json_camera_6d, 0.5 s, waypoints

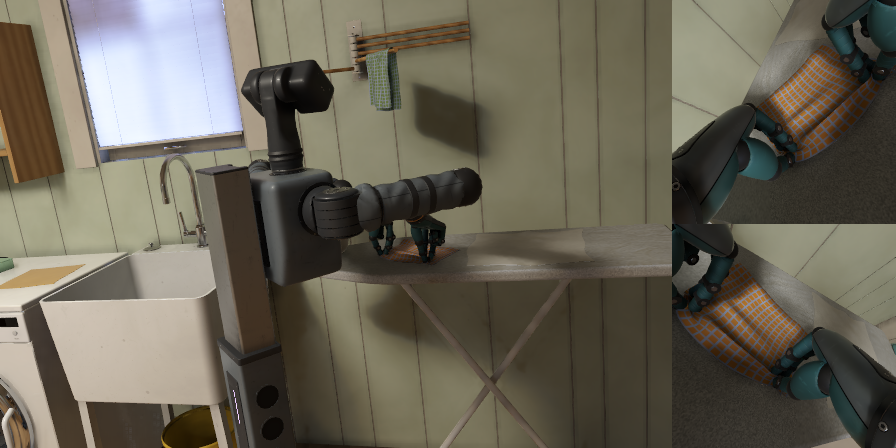R 243 87 1544, 13 97 22, 61 -25 75, 0, tips 15 38 125, 24 50 126, 7 52 126, -10 43 56, -22 42 51. L 136 76 1656, 13 97 22, -84 22 -50, 3, tips 15 -38 124, 25 -50 125, 6 -62 124, -10 -42 56, -22 -41 51. Camera 1357, -12 -97 -22
{"right": {"position": [0.243, 0.087, 1.544], "rotation": [-0.782, -0.041, 0.622, 0.610, -0.254, 0.750], "gripper": 0.000, "thumb": [0.015, 0.038, 0.125], "index": [0.024, 0.050, 0.126], "middle": [0.007, 0.052, 0.126], "ring": [-0.010, 0.043, 0.056], "little": [-0.022, 0.042, 0.051]}, "left": {"position": [0.136, 0.076, 1.656], "rotation": [0.528, 0.124, -0.840, -0.840, 0.223, -0.495], "gripper": 0.003, "thumb": [0.015, -0.038, 0.124], "index": [0.025, -0.050, 0.125], "middle": [0.006, -0.062, 0.124], "ring": [-0.010, -0.042, 0.056], "little": [-0.022, -0.041, 0.051]}}

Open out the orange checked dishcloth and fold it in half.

{"right": {"position": [0.242, 0.082, 1.543], "rotation": [-0.782, -0.040, 0.622, 0.610, -0.254, 0.751], "gripper": 0.001, "thumb": [0.016, 0.056, 0.120], "index": [0.022, 0.043, 0.123], "middle": [0.006, 0.045, 0.123], "ring": [-0.010, 0.043, 0.056], "little": [-0.021, 0.041, 0.051]}, "left": {"position": [0.135, 0.073, 1.655], "rotation": [0.529, 0.125, -0.839, -0.840, 0.220, -0.496], "gripper": 0.000, "thumb": [0.016, -0.049, 0.119], "index": [0.022, -0.043, 0.123], "middle": [0.006, -0.058, 0.123], "ring": [-0.011, -0.043, 0.056], "little": [-0.021, -0.041, 0.051]}}
